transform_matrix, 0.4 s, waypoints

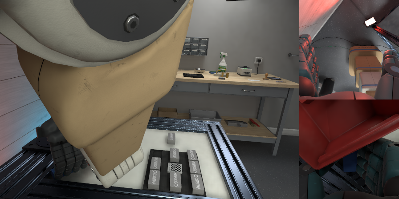R 551 -354 875, -4 0 -100, -99 -10 4, 38, tips 0 -33 180, 43 31 184, 14 31 184, -14 31 184, -43 31 184. L 652 241 946, 0 0 -100, 0 -100 0, 156, tips 0 97 180, 43 -93 183, 14 -93 183, -14 -93 183, -43 -93 183. Camera -61 -206 1292, 74 -61 -30, -63 -78 4
right matrix: 0.095 -0.995 -0.043 0.551 -0.995 -0.095 -0.002 -0.354 -0.002 0.043 -0.999 0.875; gripper: 0.038; thumb: 0.000 -0.033 0.180; index: 0.043 0.031 0.184; middle: 0.014 0.031 0.184; ring: -0.014 0.031 0.184; little: -0.043 0.031 0.184
left matrix: 1.000 0.001 -0.002 0.652 0.001 -1.000 0.002 0.241 -0.002 -0.002 -1.000 0.946; gripper: 0.156; thumb: 0.000 0.097 0.180; index: 0.043 -0.093 0.183; middle: 0.014 -0.093 0.183; ring: -0.014 -0.093 0.183; little: -0.043 -0.093 0.183

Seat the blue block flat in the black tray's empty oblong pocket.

right matrix: 0.095 -0.995 -0.042 0.551 -0.995 -0.095 -0.002 -0.354 -0.002 0.042 -0.999 0.874; gripper: 0.027; thumb: 0.000 -0.028 0.180; index: 0.043 0.024 0.184; middle: 0.014 0.024 0.184; ring: -0.014 0.024 0.184; little: -0.043 0.024 0.184
left matrix: 1.000 0.000 -0.003 0.652 0.000 -1.000 0.002 0.241 -0.003 -0.002 -1.000 0.946
